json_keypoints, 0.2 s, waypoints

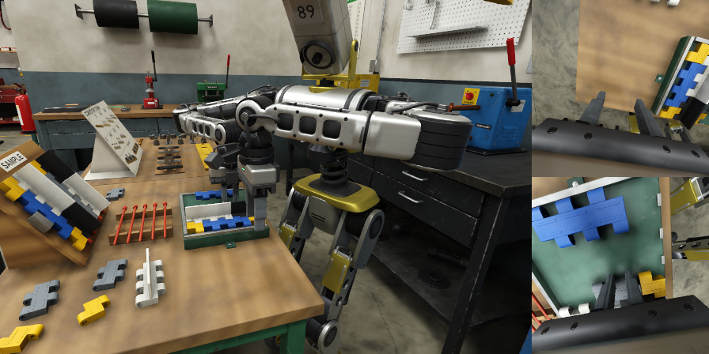R 318 -105 45, 0 0 -100, -91 42 0, 18. L 426 135 131, 0 0 -100, -42 -91 0, 52. Base. Camera 773 540 412, -64 -69 -34, -74 67 2
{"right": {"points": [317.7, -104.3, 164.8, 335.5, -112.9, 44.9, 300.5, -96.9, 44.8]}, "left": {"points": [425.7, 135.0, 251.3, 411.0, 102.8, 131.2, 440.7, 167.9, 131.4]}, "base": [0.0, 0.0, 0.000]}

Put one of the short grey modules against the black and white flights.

{"right": {"points": [317.9, -103.6, 164.8, 342.6, -115.2, 45.0, 294.0, -92.9, 44.7]}, "left": {"points": [425.8, 135.1, 251.3, 411.0, 102.9, 131.2, 440.7, 167.9, 131.4]}, "base": [-0.1, 0.0, 0.000]}
